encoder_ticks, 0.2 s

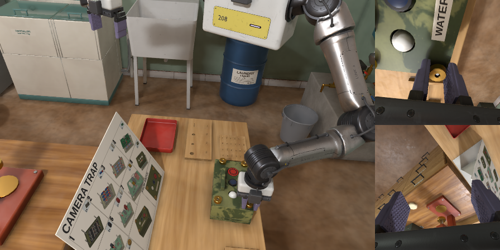R joints 68 59 -48 124 94 -115 62, 409 -299 472, 0 0 -100, 0 100 0, 94. L joints 29 42 -52 96 48 -85 65, 459 272 92, 0 0 -100, -41 91 0, 24. Torso joints 505. Base. Camera 1013 372 803, -67 -40 -63, -55 84 4
2827,2723,1500,3464,3117,739,2753,94,2377,2521,1462,3140,2593,1080,2786,24,505,0,0,2048

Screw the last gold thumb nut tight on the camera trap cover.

2827,2723,1500,3464,3117,738,2752,94,2420,2543,1392,3140,2625,1113,2455,0,505,0,0,2048
